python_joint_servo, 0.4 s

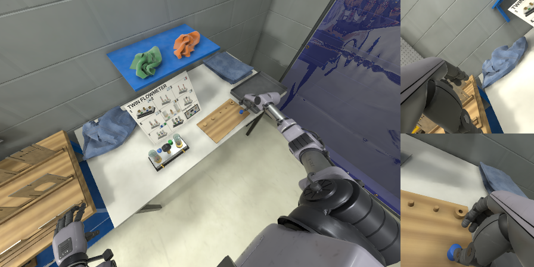R joints 9 50 65 63 -41 -4, 492 -653 875, 13 14 -98, 95 -31 8, 37, tips 15 20 125, 23 73 125, 5 73 126, -11 40 66, -27 38 59. L joints -21 21 136 2 -49 14, 433 321 1016, 48 6 -88, -88 8 -47, 96, tips 15 12 123, 26 -105 124, 5 -106 125, -16 -106 122, -40 -102 103. Torso joints 520. Base. Head -39 62. Camera 210 -41 1614, 36 -29 -88, -63 -78 0
right.servo_j([0.154, 0.868, 1.140, 1.091, -0.720, -0.069])
right.gripper.move(0.037)
right.move_thumb(0.015, 0.020, 0.125)
right.move_index(0.023, 0.073, 0.125)
right.move_middle(0.005, 0.073, 0.126)
right.move_ring(-0.011, 0.040, 0.066)
right.move_little(-0.027, 0.038, 0.059)
left.servo_j([-0.370, 0.365, 2.370, 0.029, -0.855, 0.244])
left.gripper.move(0.096)
left.move_thumb(0.015, 0.012, 0.123)
left.move_index(0.026, -0.105, 0.124)
left.move_middle(0.005, -0.106, 0.125)
left.move_ring(-0.016, -0.106, 0.122)
left.move_little(-0.040, -0.102, 0.103)
torso.move(0.520)
base.move(0.000, 0.000, 0.000)
head.move(-0.679, 1.084)

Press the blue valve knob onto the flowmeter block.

right.servo_j([0.167, 0.841, 1.095, 1.063, -0.693, -0.064])
right.gripper.move(0.038)
left.servo_j([-0.370, 0.366, 2.370, 0.027, -0.855, 0.245])
